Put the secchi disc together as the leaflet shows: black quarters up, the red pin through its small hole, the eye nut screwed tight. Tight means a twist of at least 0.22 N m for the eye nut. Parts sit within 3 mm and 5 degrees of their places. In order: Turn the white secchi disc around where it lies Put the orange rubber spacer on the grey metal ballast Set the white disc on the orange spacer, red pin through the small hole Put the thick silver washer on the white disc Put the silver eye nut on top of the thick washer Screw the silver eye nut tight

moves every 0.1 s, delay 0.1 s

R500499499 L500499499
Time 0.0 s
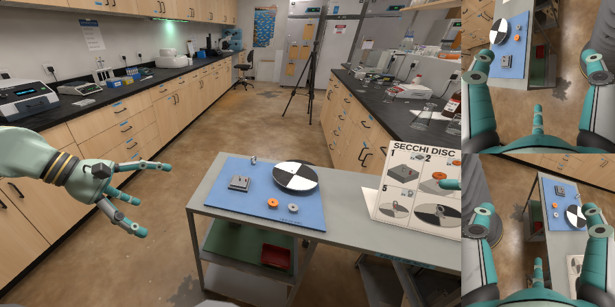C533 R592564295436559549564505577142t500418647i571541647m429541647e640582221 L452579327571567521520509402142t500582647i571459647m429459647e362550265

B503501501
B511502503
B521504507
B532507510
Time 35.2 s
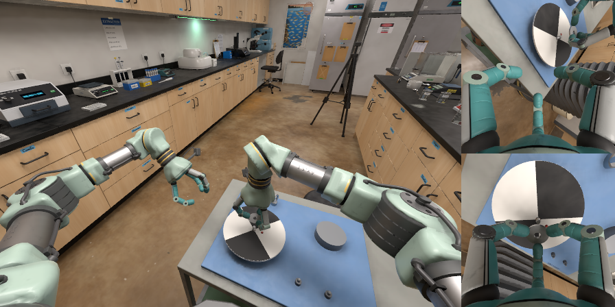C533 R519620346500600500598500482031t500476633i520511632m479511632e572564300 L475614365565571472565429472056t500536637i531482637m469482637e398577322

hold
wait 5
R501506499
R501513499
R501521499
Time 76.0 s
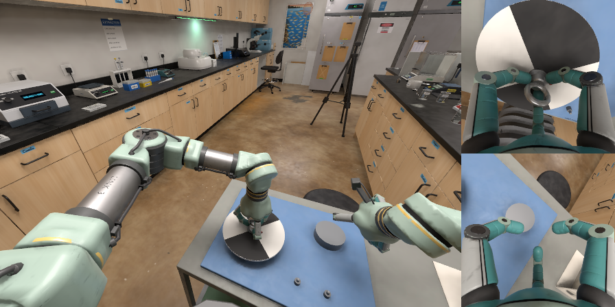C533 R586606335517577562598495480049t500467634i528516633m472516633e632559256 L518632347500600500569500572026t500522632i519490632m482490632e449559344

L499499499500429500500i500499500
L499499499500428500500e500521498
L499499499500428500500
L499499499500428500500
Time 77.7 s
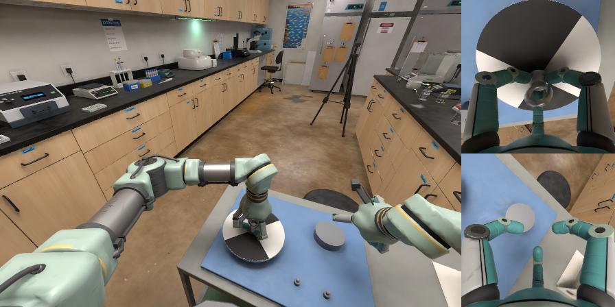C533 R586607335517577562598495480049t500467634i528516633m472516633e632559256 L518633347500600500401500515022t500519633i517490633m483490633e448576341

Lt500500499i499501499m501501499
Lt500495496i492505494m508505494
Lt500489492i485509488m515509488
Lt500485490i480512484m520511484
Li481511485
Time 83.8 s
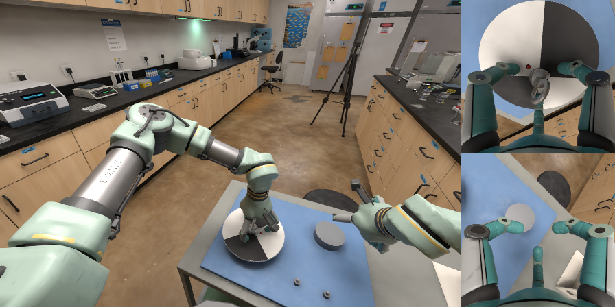C533 R586607335517577562598495480049t500467634i528516633m472516633e632559256 L518631347500600500440500420080t500549647i541476646m458477645e455542343

L499481499i503499501
L499469499
L499460499502497499500
L498456499504493498500
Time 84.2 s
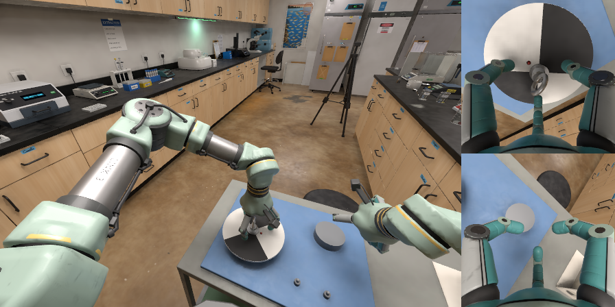C533 R586607335517577562598495480049t500467634i528516633m472516633e632559256 L518625346500600500441500420085t500551646i544475647m456475647e453537342

L493451501508485496500
L485449504511479494500
L470455510513474492500
L458464514514472491500
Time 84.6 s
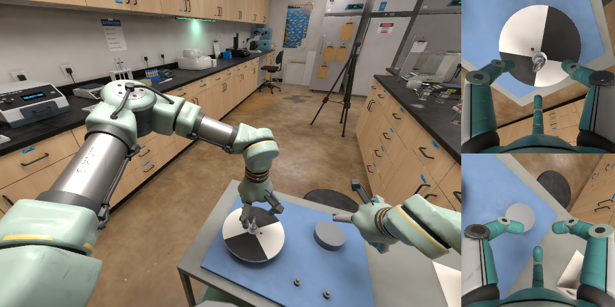C533 R586607335516577562598495480049t500467634i528516633m472516633e632559256 L516609348504599510456511411085t500551646i544475647m456475647e444526339

L448474518514472489500
L446480520513473488500
L450485518511476488500
L458488515510479490500
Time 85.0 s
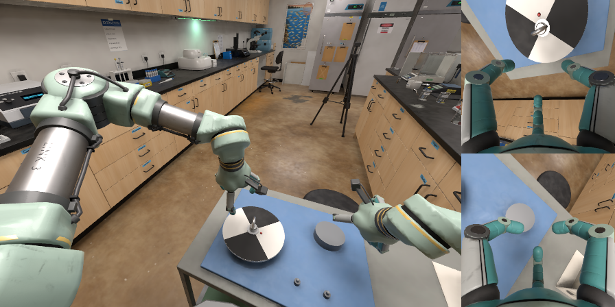C533 R586607335517577562598495480049t500467634i528516633m472516633e632559256 L499600355510596528488529405085t500551646i544475647m456475647e423525333

L469490511507485492500
L479493507505489495500
L488495504503494497500
hold
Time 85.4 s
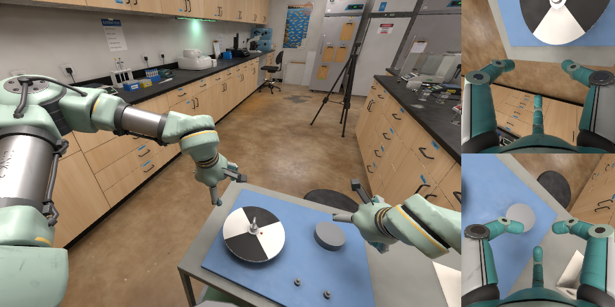C533 R586607335517577562598495480049t500467634i528516633m472516633e633559256 L489597359513592537508537407085t500551646i544475647m456475647e413527330

hold
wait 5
L501499499
hold
hold
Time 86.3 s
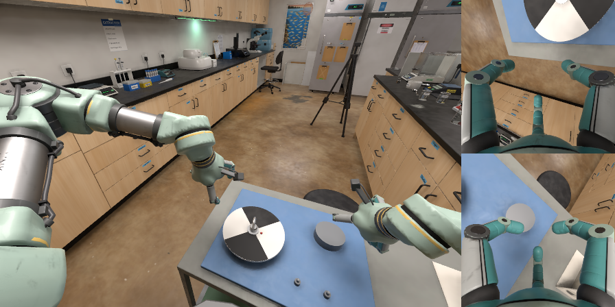C533 R586607335517577562598495480049t500467634i528516633m472516633e632559256 L489597359513591538510537408085t500551646i544475647m456475647e413527330

hold
hold
hold
hold
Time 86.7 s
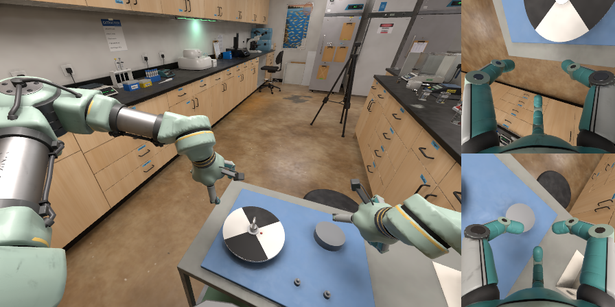C533 R586607335517577562598495480049t500467634i528516633m472516633e632559256 L489597359513591538510537408085t500551646i544475647m456475647e413527330

hold
hold
hold
hold
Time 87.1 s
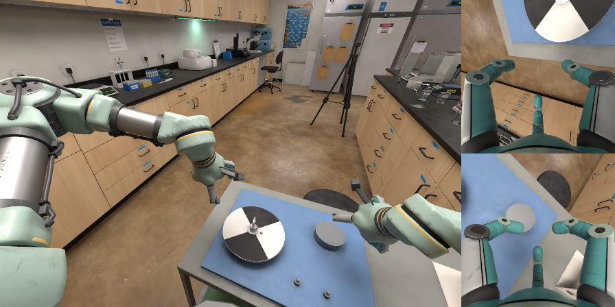C533 R586607335517577562598495480049t500467634i528516633m472516633e632559256 L489597359513591538510537408085t500551646i544475647m456475647e413527330

done
